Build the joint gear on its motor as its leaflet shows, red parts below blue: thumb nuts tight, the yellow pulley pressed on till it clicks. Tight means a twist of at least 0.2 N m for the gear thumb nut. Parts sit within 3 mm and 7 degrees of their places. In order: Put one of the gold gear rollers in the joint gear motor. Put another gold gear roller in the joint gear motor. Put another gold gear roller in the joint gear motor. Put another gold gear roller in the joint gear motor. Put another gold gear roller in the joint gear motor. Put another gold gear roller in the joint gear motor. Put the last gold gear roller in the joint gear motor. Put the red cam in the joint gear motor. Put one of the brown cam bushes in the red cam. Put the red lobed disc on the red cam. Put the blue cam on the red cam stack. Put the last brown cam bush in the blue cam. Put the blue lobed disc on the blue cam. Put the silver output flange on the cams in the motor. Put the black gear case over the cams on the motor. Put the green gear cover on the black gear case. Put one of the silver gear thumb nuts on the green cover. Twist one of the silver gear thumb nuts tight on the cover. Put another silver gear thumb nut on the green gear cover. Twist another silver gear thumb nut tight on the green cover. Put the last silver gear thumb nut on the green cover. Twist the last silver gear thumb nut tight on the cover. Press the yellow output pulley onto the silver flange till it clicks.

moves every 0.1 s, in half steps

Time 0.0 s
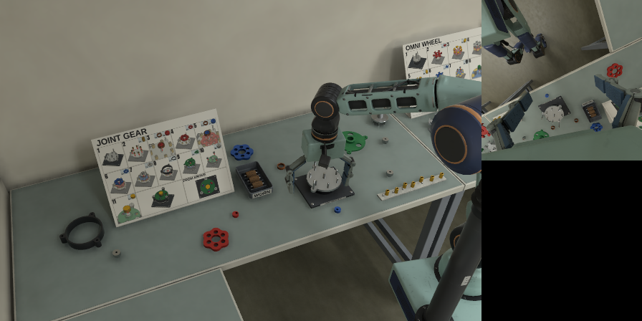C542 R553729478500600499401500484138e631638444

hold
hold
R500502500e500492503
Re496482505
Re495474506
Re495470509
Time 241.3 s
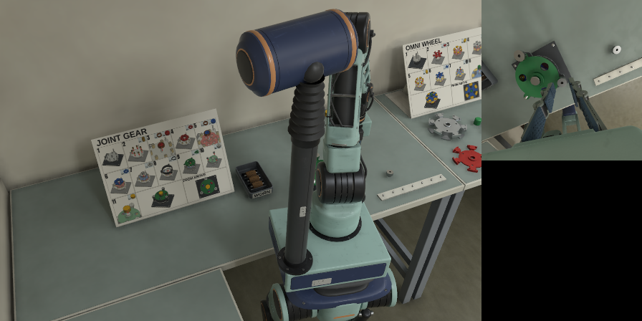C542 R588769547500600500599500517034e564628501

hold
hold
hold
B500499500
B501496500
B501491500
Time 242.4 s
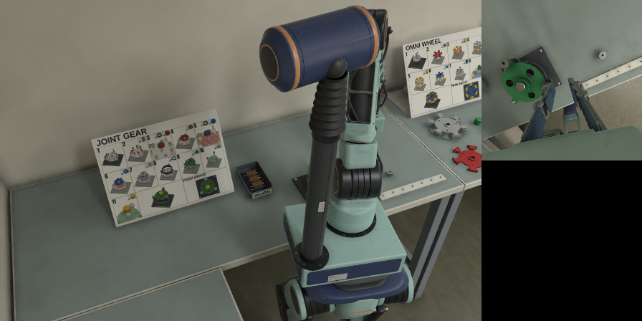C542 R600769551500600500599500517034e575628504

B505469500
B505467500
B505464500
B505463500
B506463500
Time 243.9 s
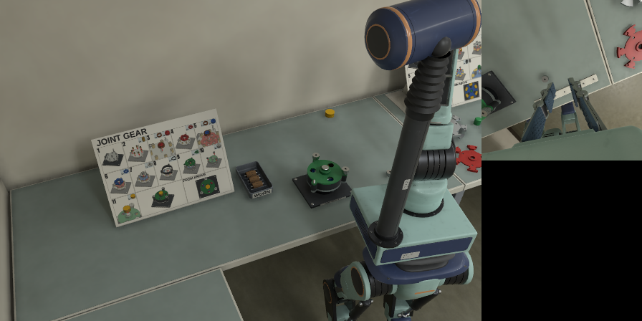C542 R649769567499600500599501517034e625628520

B502490500
B501494500
hold
hold
hold
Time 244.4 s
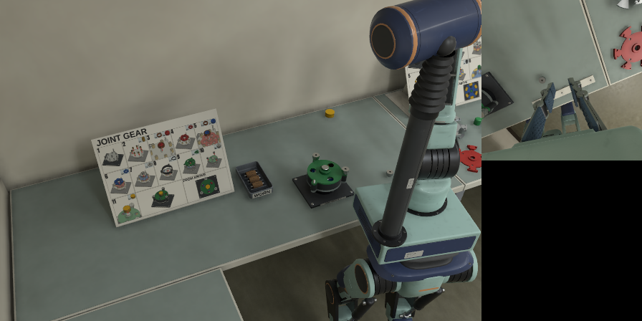C542 R651769568499600500599500517034e628628521

hold
hold
R496504498500482500506
R490508497500462500500
R485514497500438500500
R479518496500420500500
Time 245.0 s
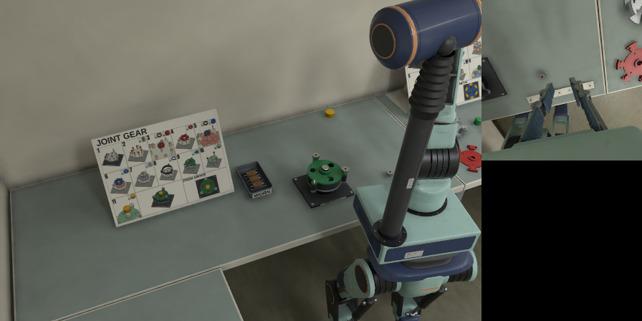C542 R649770567499600500590501543040e629628522

R476520496500410500500
R478520494499408498500
R478520494500408500500
R476520496500408500500
R476522496500406500500
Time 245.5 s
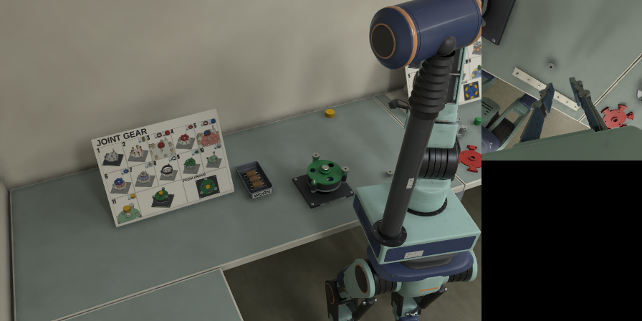C542 R643776566500600499526501597040e632629524

R476522496500408500500
R478520494500408500500e523508510
R478520494500406500500
R476522496500406500500
R476522496500410500500
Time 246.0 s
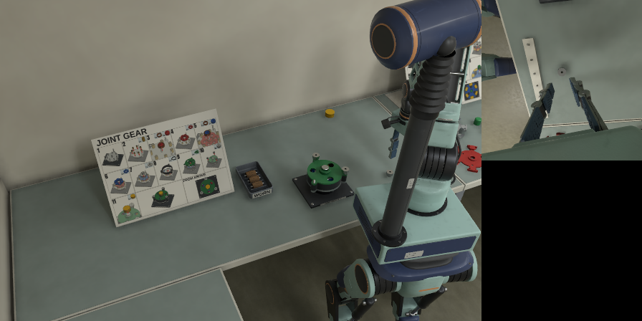C542 R637782564501600500442501581040e636632528

R481526495500420500500
R485528497501438502500
R489528499501460502500
R494524499500480500500
R497514500
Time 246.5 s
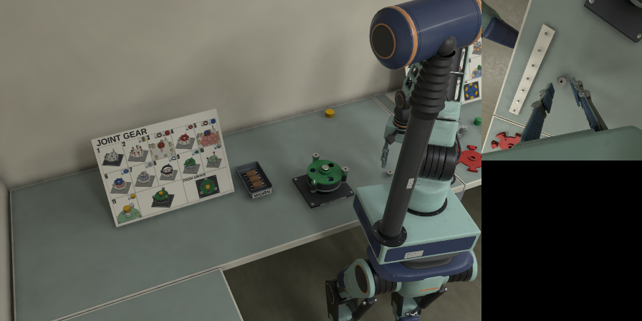C542 R633789563500600500409500542040e637636535

R500504500500498500500
hold
hold
hold
R500516500
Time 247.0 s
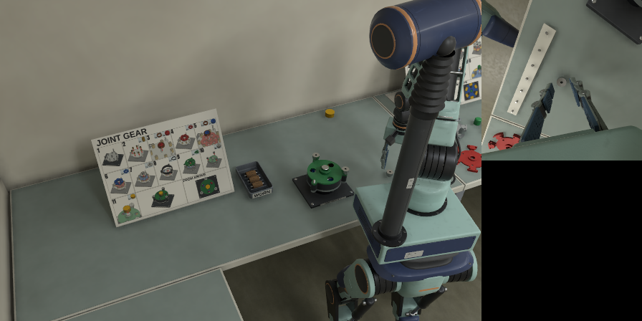C542 R633790563500600500409500541040e638636535

R500530497500502500500
R502532499
R500524500
R500514500
hold
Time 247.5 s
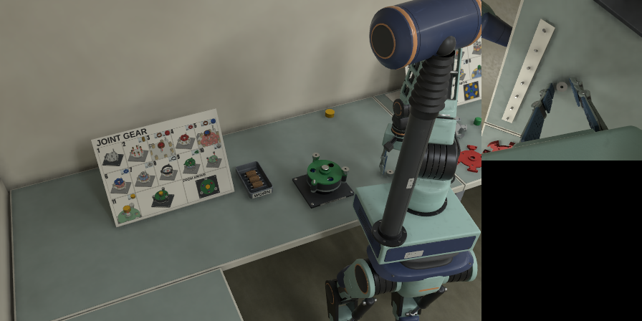C542 R633796563500600500409500542040e636641542

hold
hold
R500500500500500500472
hold
hold
hold
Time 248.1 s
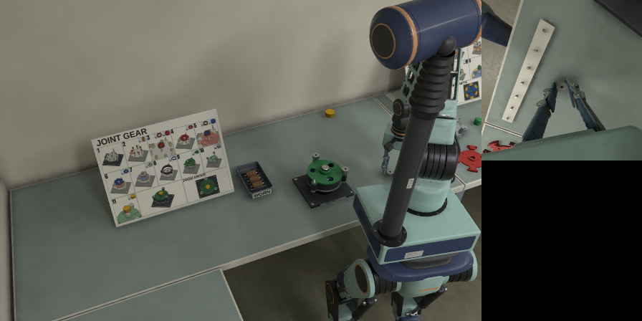C542 R633796563500600500409500542025e636641542

hold
hold
R500486500
R500462500
R496432498500494500500
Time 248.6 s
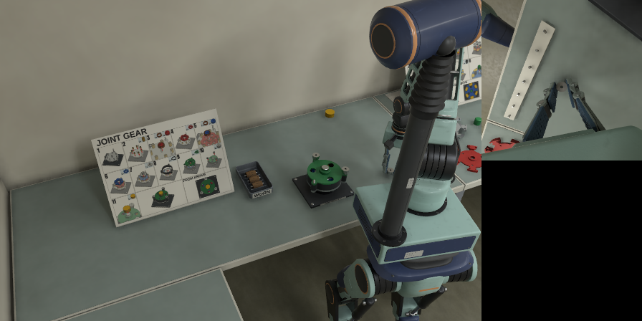C542 R633792563500600500409500542024e637638538

R490406497500484500500
R476404496500464500500
R461428489497442500500
R451456490497428500500
R444476490498420501500
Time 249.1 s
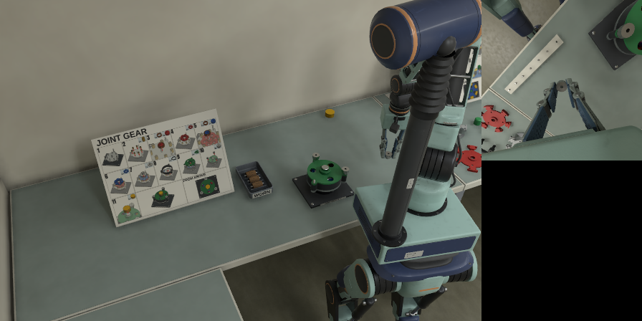C542 R626772562501600500400501503024e636627517

R441490490498416501500
R443494491500416500500e503500500
R444492490500416500500
R445492487500416500500
R443492488498416501500
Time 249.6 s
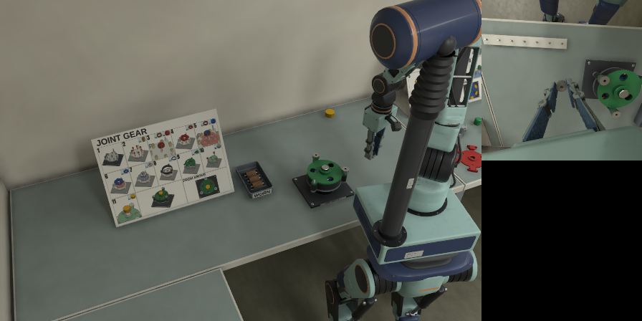C542 R610769559500600501428501431024e635626516

R443494488498416501500
R445494487498418501500
R445492484500418500500
R445492484500416500500
R445492482500416500500e507508519
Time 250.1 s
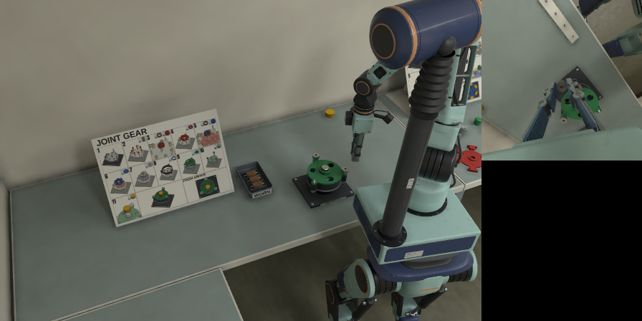C542 R595767555500600500499500400024e634627519

R447492478500416500500
R449492476500416500500
R449492474498416501500
R449492474498418501500
R449492474500416500500
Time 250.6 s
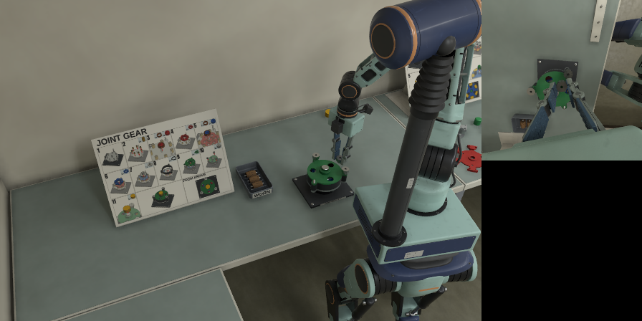C542 R581765548500600500570500429024e635630525

R448494472500416500500
R448494472498418501500
R451492472498418501500e503530546
R451494472500418500500
R452498474500420500500
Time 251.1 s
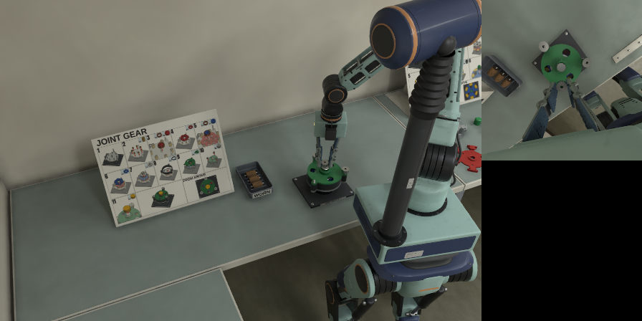C542 R568763541500600500600500500024e635636536

R457510477500430500500
R465528481500446500500
R477538487500464500500
R489534493500482503500
R499522498500494503500
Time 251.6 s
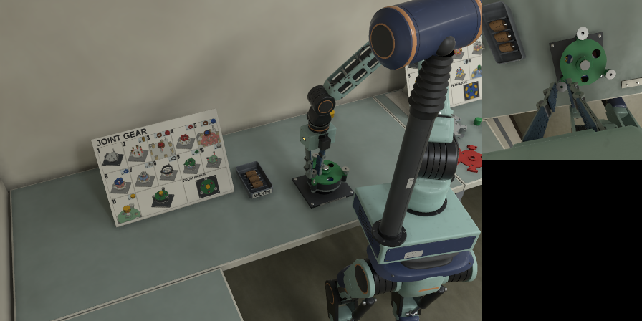C542 R560770536500600500590500544024e627644546

R500510500
hold
hold
hold
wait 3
R504506499502500499500
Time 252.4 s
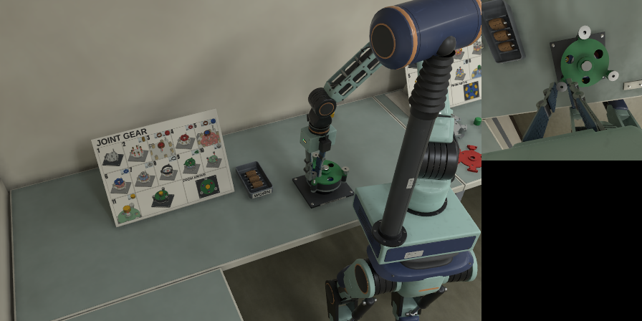C542 R560771536499600500590501544024e627644546

R509510498
R508514497
R503514498
R500516500
R500516500
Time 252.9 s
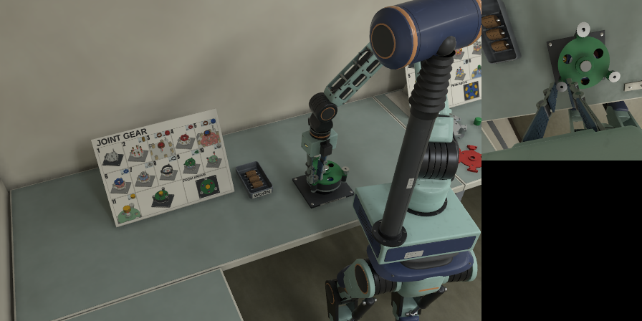C542 R561775536500600501590499544024e625645547

hold
R499506498
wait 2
R499500498
R499496498
R499494498
hold
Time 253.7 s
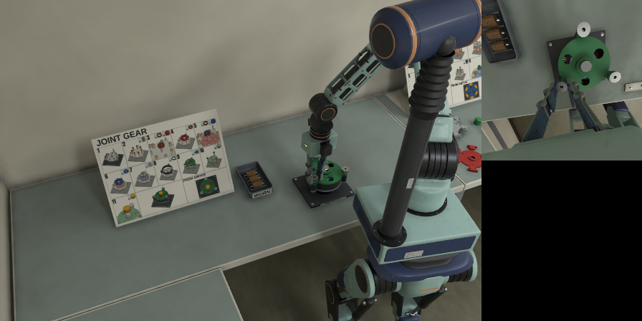C542 R561775536500600501590500544024e625645547

hold
R499498498498536501500
R499504498498574501500
R499506498500596500500e474480477
R499502498500608500500
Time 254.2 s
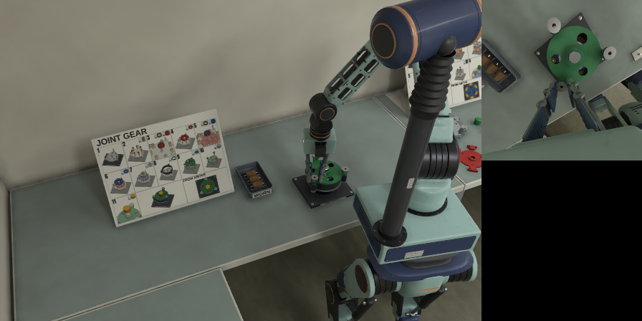C542 R561775536500600500599500489024e621642544

R499502498498612501500
R499502498498614501500
R499502498500614500500
R499502498500614500500
R500502497500614500500
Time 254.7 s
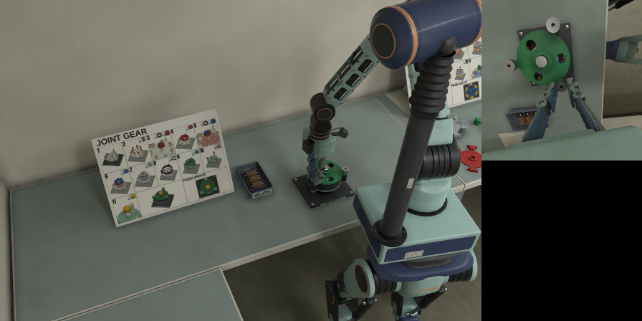C542 R561775536500600500538500408024e614635533

R500500497498616501500
R500500497498614501500
R500500497500614500500
R502500496500614500500
R502500496498614501500
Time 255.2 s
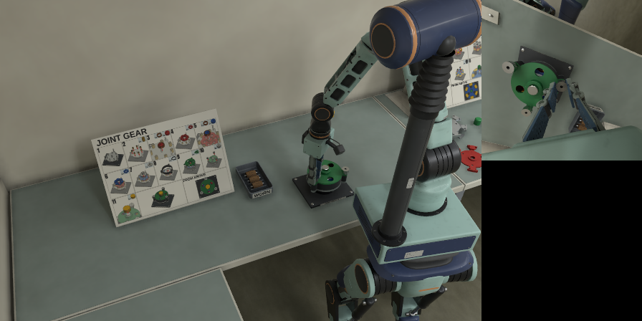C542 R561776537500600500436500423024e607631524

R501500494498614501500
R499500496500612500500
R499500496498612501500e484496479
R499500496498614501500
R498500494498616501500
